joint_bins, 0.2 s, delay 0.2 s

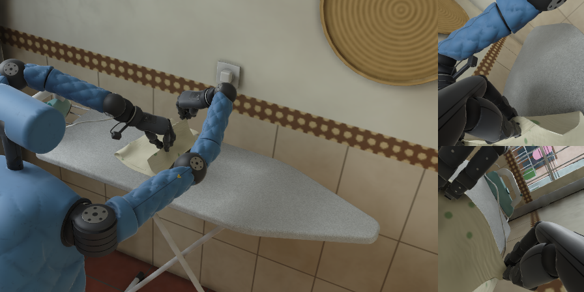R joints 106 21 -53 38 109 -83 -88, 752 -164 981, 38 29 -88, -17 95 25, 0, tips 16 43 123, 24 51 125, 6 47 125, -13 47 121. L joints 139 0 -113 86 87 -26 32, 587 -179 956, 33 -15 -93, -37 89 -27, 0, tips 16 -38 125, 24 -51 125, 6 -53 126, -13 -48 121. Torso joints 174. Camera -645 -861 1930, 77 31 -56, 42 -91 7

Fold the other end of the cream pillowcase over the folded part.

130 128 124 130 121 133 137 0 128 128 128 128 128 128 128 128 128 128 128 128 123 132 137 119 143 113 105 0 128 128 128 128 128 128 128 128 128 128 128 128 128
